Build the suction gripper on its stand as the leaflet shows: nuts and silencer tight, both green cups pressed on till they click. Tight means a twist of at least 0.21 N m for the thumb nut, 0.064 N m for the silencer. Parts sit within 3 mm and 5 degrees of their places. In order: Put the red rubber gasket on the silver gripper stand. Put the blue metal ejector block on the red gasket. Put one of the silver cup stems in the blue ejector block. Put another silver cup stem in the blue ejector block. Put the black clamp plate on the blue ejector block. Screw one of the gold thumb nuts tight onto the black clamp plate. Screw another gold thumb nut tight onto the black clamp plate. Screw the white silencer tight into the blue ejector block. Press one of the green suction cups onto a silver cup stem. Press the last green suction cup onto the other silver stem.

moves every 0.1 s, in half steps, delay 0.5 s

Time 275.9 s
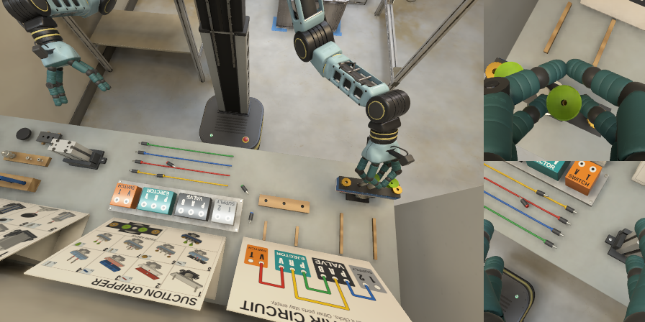C571 R377632352523574437406500465111t519434631i519566631m481566631r481434631e369628453 L590658287516575436403500476000t519508628i519494627m481482631r481518631e549629390

L499506502m500509497r500491497
Lm500508497r500492497
hold
Lm500508497
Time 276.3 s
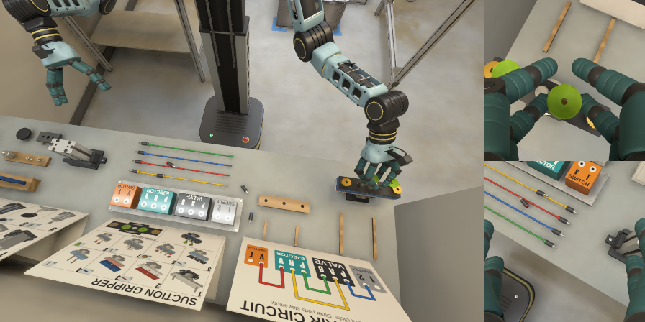C571 R377632352523574437406500465111t519434631i519566631m481566631r481434631e369628453 L589658287516575436403500476012t519514630i519486631m481481633r481519633e549629390

Lr500492497
Lr500491497
Lm500510496r500490496
L501500503
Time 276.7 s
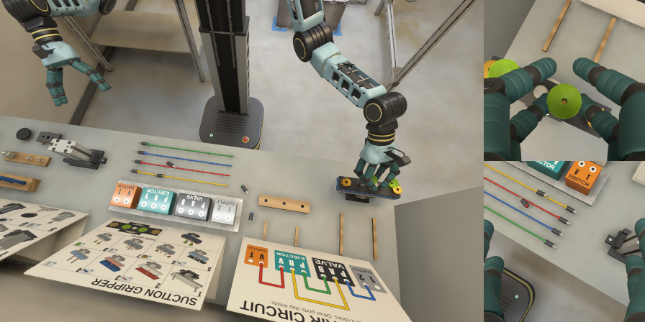C571 R377632352523574437406500465111t519434631i519566631m481566631r481434631e369628453 L589660287516575436403500476012t519514631i519486631m481483632r481517632e549629390

L501502503m500512496r500489496
L501506503m500513495r500488495
L499506502r500487495
L499508502m500514495r500486495
L499508502m500514495r500485495
L499510502m500515494
Lm500516494r500484494
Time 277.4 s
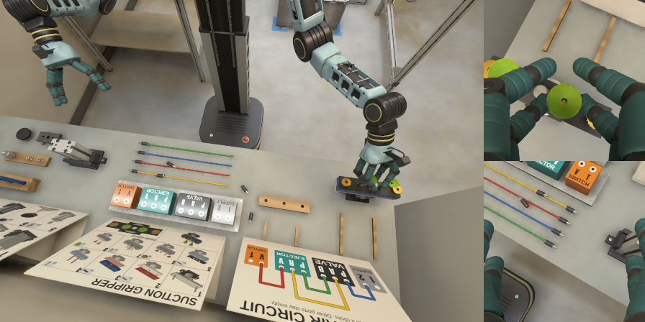C571 R377632352523574437406500465111t519434631i519566631m481566631r481434631e369628453 L589660287516575436403500476012t519514631i519486631m481482632r481518632e549629391

hold
Lm500517494r500483494
Lm500517493r500482494
Lm500518493
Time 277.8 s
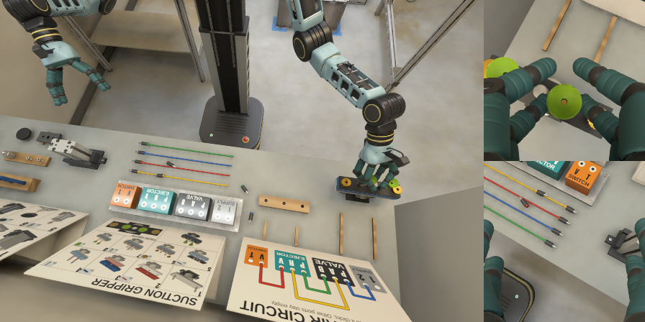C571 R377632352523574437406500465111t519434631i519566631m481566631r481434631e369628453 L589661287516575436403501476012t519514631i519486631m481482632r481518632e549629391

L502506501m500519493r500481493
L502500501
L502494501m500520492r500480493
L500492500
Lm500521492r500479492
Lm500522492
Lm500522491r500478491
Lm500523491
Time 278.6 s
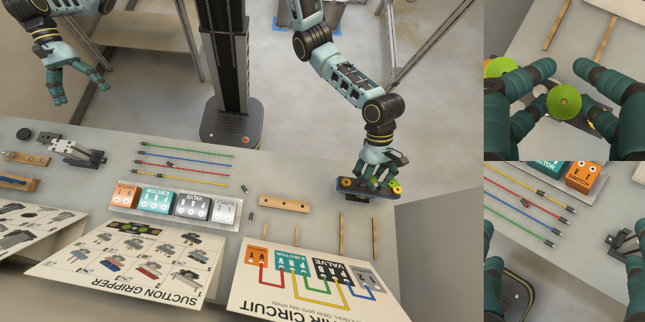C571 R377632352523574437406500465111t519434631i519566631m481566631r481434631e369628453 L589661287516576436403500476012t519514631i519486631m481482632r481518632e549629390

Lm500523490r500477490
Lt500512500i500488500m500512493r500489493
L498496504t500515500i500485500m500507494r500493494
Lm500505494r500495494
L498496504m500503495r500497495
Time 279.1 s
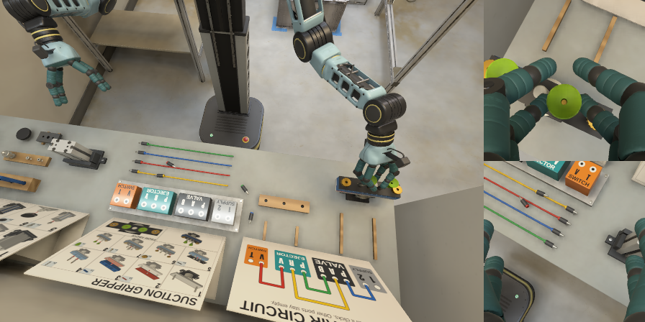C571 R377632352523574437406500465111t519434631i519566631m481566631r481434631e369628453 L589660286516576436403500476012t519514631i519486631m481482632r481518632e549629390

Lm500502497r500499497
Lm500500498r500500498
L496488516m500499500r500502500
L491478534m500497501r500503501
L488468552m500496501r500504502
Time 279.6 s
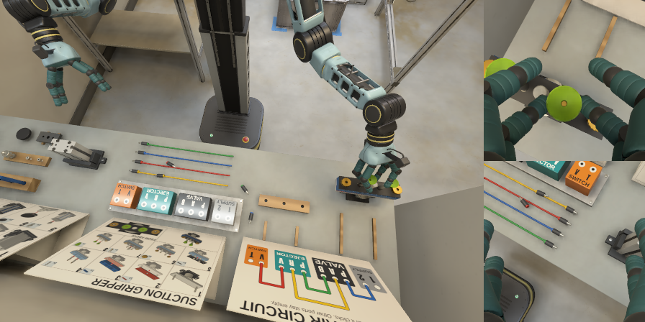C571 R377632352523574437406500465111t519434631i519566631m481566631r481434631e369628454 L589661286516575436403500476041t519529631i519472631m481481629r481519629e549629391

L484458564m500495502r500505502
L484446568m500494502r500506502
L483436566m500495502r500505502
L484428564
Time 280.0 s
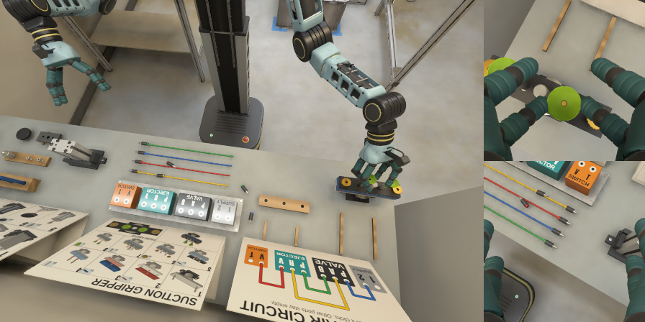C571 R377632352523574437406500465111t519434631i519566631m481566631r481434631e369628454 L589658289516575436403500476042t519529631i519471631m481479628r481522628e549630392

L484424564502502501500m500498501e510506528
L484428559e513502523
L487438550
L492458536
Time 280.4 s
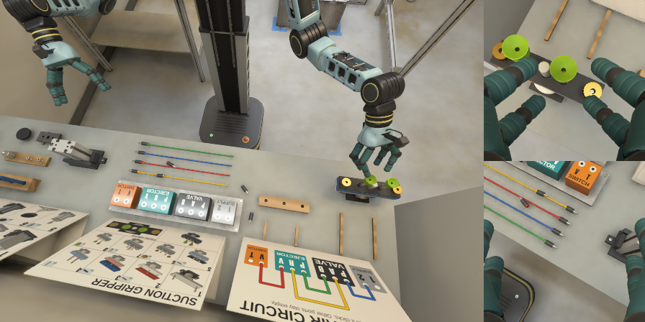C571 R377632352523574437406500465111t519434631i519566631m481566631r481434631e369628453 L586650299517575436403501476042t519529631i519471631m481473630r481527630e548634400

hold
L500492509
hold
hold
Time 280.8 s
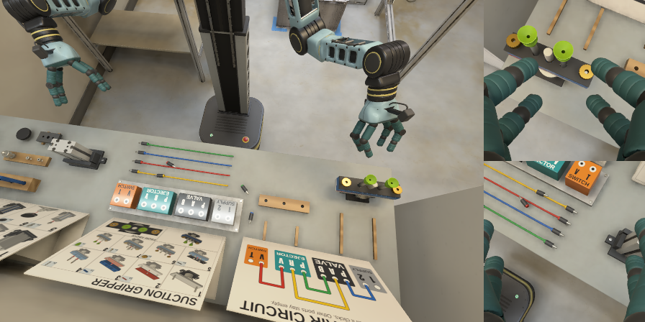C571 R377632352523574437406500465111t519434631i519566631m481566631r481434631e369628453 L584638309516575436403501476042t519529631i519471631m481471631r481529631e549635404

hold
hold
hold
hold
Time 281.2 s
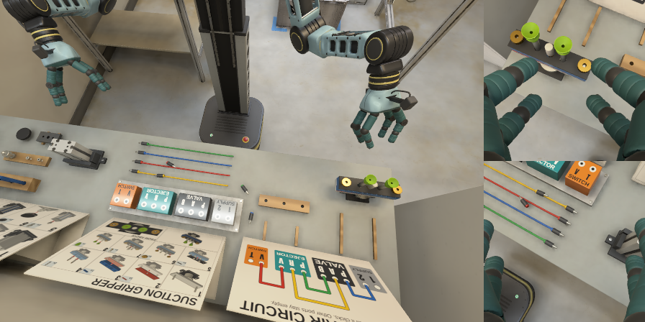C571 R377632352523574437406500465111t519434631i519566631m481566631r481434631e369628453 L583636311516575436403500476042t519529631i519471631m481471631r481529631e549635405

hold
hold
hold
hold
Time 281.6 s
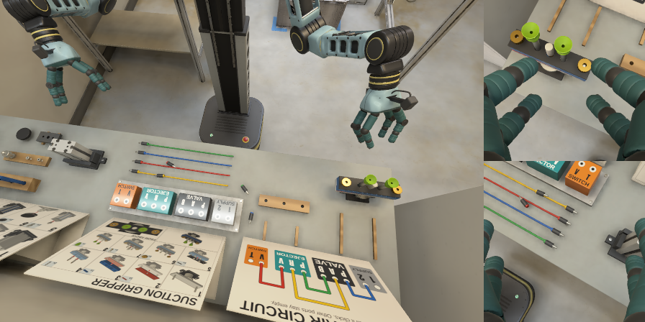C571 R377632352523574437406500465111t519434631i519566631m481566631r481434631e369628453 L583636311516576436403500476042t519529631i519471631m481471631r481529631e549635405

hold
hold
hold
hold
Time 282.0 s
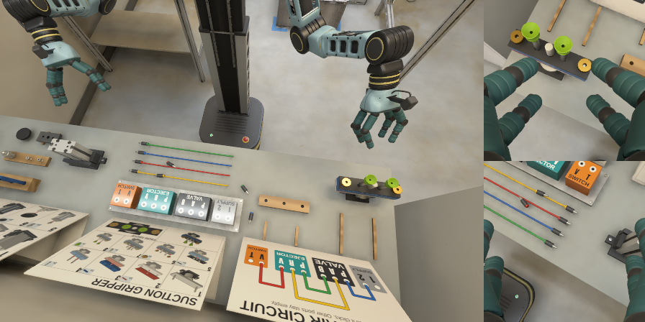C571 R377632352523574437406500465111t519434631i519566631m481566631r481434631e369628453 L583636311516576436403500476042t519529631i519471631m481471631r481529631e549635405

done
